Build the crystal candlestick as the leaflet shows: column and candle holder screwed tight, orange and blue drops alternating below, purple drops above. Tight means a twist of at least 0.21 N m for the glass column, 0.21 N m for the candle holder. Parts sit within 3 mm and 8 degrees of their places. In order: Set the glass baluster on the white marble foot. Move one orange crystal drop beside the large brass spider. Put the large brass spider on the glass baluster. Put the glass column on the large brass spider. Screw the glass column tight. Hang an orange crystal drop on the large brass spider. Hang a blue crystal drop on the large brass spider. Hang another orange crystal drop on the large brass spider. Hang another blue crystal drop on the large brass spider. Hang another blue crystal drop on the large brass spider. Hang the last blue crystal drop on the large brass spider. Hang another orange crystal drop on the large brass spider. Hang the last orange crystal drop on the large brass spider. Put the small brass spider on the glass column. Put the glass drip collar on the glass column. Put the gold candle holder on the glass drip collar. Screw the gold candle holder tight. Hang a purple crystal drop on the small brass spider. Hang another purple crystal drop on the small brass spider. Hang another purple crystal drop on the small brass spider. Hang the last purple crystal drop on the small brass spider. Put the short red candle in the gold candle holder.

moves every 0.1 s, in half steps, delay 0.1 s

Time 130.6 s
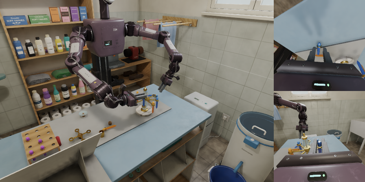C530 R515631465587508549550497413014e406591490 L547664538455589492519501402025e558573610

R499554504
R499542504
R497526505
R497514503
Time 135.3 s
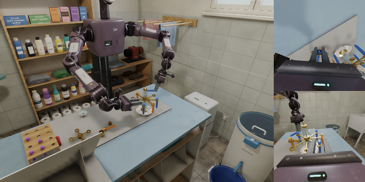C530 R506638460587521545547493412025e399589488 L536658528469591473502473404014e559573619

R423520466464510539500 L440422434459526454500
R422530464464508541500e452456496 L442420433462526449500
R425532466464508541500e462458496 L439420432465524446500
R423532466464508541500e469466499 L438420434469522443500
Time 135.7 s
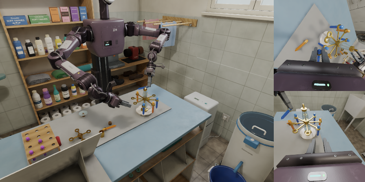C530 R489642453578557527544482412025e381581487 L522640513493585448469448420014e560568616

R418530465466506540500e477472499 L440420436471522443500
R418524465466506540500e485476497 L442422435474518440500
R419522467467506542500e489478498 L443428437478514437500
R423524468467506544500 L448448444481512435500
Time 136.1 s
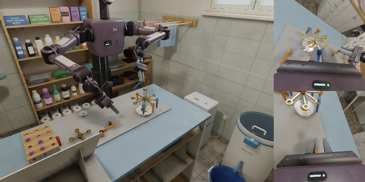C530 R471649445556582505546474415025e374574487 L508623498517568429435454440014e555562596

R428530471469506544500 L455474455483510434500
R442532478475504536500 L468506468486506440500
R458530487480502529500 L479530478490502449500
R474524496486502522500 L484534491494500462500
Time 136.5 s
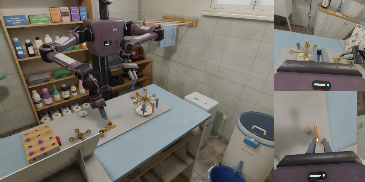C530 R455655438528595483551471419025e373572487 L498618487539544419415484450014e539560573

R488516501492502512500 L490528500497500476500
R494510501 L495520503497500488500
R498508502498500502500 L497510503
L499504504
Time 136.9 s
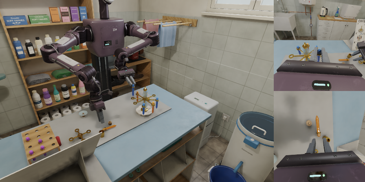C530 R451660436517596477554471421025e375573487 L496624485547532417413500451014e531567567

hold
hold
hold
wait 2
L501496506
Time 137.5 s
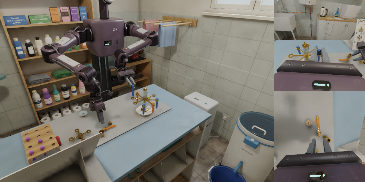C530 R451661436517596477554471421025e376573487 L496625485546532417413500451014e530567566

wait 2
L499498504
hold
R500498502 L497502505502500500500
L495506505504500499500
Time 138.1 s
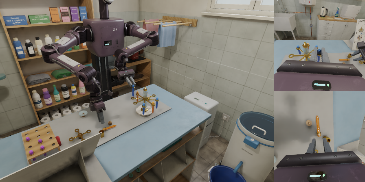C530 R451661436517596477554471421025e376573487 L496625485546532417413500451014e531567567

L497514505504500499500
R501496504 L499522504
L499532504
L499540504
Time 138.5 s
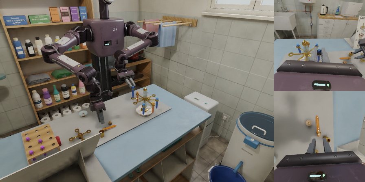C530 R451661436517596477554471421025e376573487 L496628485547534418413502451014e529567566

L501548504
L500554502
L500548502
L500532502
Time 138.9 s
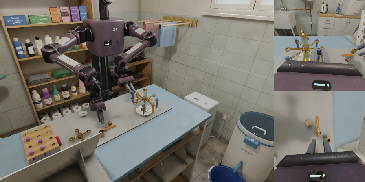C530 R451661436517596477554471421025e376573487 L495639485547534418413502451014e525567563

L498520502
L498512502
L498506502500500500514
L498500502500500500511
